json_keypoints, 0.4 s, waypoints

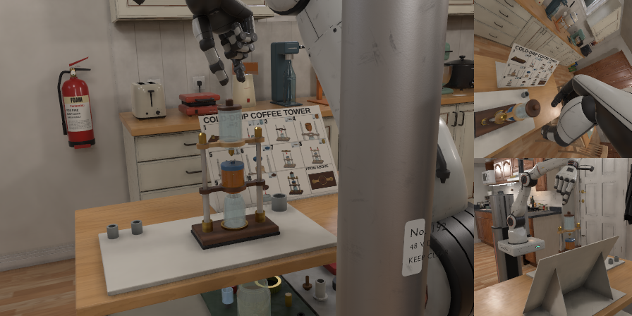R 672 2 406, -22 -20 -95, 67 -75 0, 34, tips 21 29 177, 21 105 178, 9 62 100, -14 57 90, -31 56 79. Camera -254 313 466, 92 -31 -25, -33 -94 -4
{"arm": {"points": [699.2, 25.7, 520.5, 654.3, 22.2, 406.1, 690.2, -18.0, 405.9], "thumb": [21.2, 28.6, 176.7], "index": [21.4, 105.3, 178.5], "middle": [8.8, 62.4, 100.2], "ring": [-13.8, 57.0, 90.4], "little": [-31.1, 56.4, 78.8]}}

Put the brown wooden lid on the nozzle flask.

{"arm": {"points": [632.6, 26.6, 544.3, 579.3, 31.3, 430.2, 630.8, -26.2, 429.9], "thumb": [21.2, 12.6, 176.7], "index": [21.4, 120.3, 178.5], "middle": [9.1, 62.0, 105.5], "ring": [-13.8, 57.0, 93.4], "little": [-30.5, 56.2, 82.2]}}
